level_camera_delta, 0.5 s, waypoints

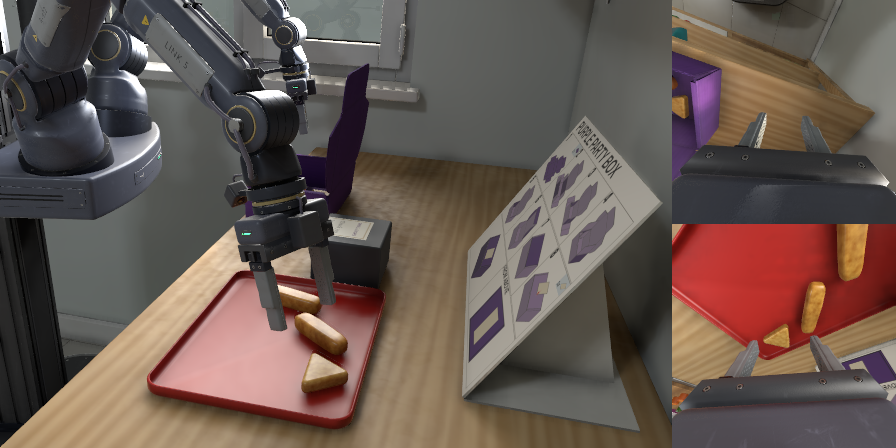R -23 357 605, 25 94 -22, 66 0 75, 74. L -66 328 1431, 17 98 0, -3 0 100, 50. Base. Camera 437, 2 38 93, 100 -5 0

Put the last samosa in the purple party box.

R504506470499503498500 L500500501500500500500 B500500500
